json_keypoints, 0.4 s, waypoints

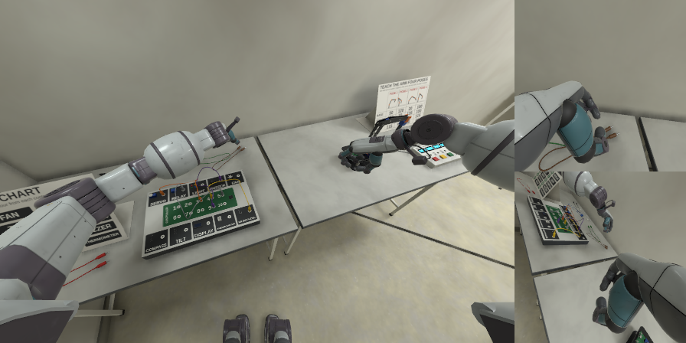R 564 -371 231, 1 -1 -100, 58 82 0, 5, tips 24 40 133, 27 77 136, 9 54 93. L 847 123 138, 36 -44 -83, -77 -64 0, 9, tips 24 -37 134, 26 -79 135, 8 -54 93. Base. Head 0 51. Camera 134 0 740, 63 0 -78, 0 -100 0
{"right": {"points": [563.7, -370.6, 351.0, 557.1, -381.7, 231.0, 571.6, -361.2, 230.9], "thumb": [23.7, 40.1, 133.2], "index": [26.5, 77.3, 135.6], "middle": [8.9, 53.9, 93.1]}, "left": {"points": [804.7, 175.0, 237.1, 836.1, 113.2, 138.0, 858.7, 131.8, 137.9], "thumb": [24.1, -37.0, 133.8], "index": [26.3, -79.0, 135.4], "middle": [8.4, -54.2, 93.3]}, "base": [0.0, 0.0, 0.000], "head": [0.000, 0.888]}

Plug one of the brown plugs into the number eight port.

{"right": {"points": [563.4, -370.6, 349.9, 556.6, -381.6, 230.0, 571.1, -361.1, 229.9], "index": [26.5, 77.2, 135.6], "middle": [8.9, 53.9, 92.3]}, "left": {"points": [796.2, 173.0, 130.2, 849.8, 112.3, 40.4, 868.0, 135.2, 40.5], "thumb": [24.1, -36.9, 133.7], "middle": [8.4, -54.2, 93.2]}, "base": [-0.1, 0.1, 0.000], "head": [-0.001, 0.885]}
